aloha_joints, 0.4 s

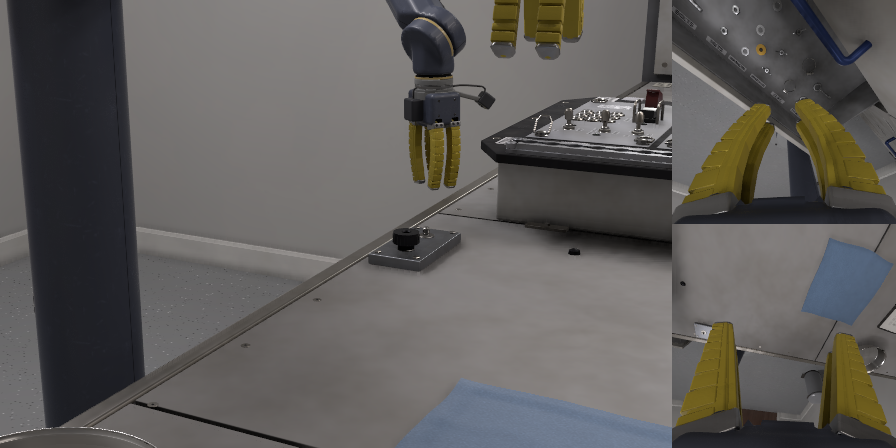R joints 80 64 -76 86 124 -117 72, 591 -529 1030, 0 0 -100, -20 -98 0, 110. L joints 71 51 -114 103 -133 64 75, 487 331 723, 3 -1 -100, 49 -87 2, 29. Camera 540 -1278 1103, -13 95 -27, 99 13 0
[1.243, 0.889, -1.998, 1.791, -2.316, 1.117, 1.307, 0.27, 1.391, 1.119, -1.319, 1.505, 2.162, -2.034, 1.253, 1.00]

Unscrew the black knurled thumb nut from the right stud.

[1.337, 0.820, -2.070, 1.949, -2.364, 1.183, 1.187, 0.26, 1.391, 1.118, -1.319, 1.505, 2.162, -2.034, 1.253, 1.00]
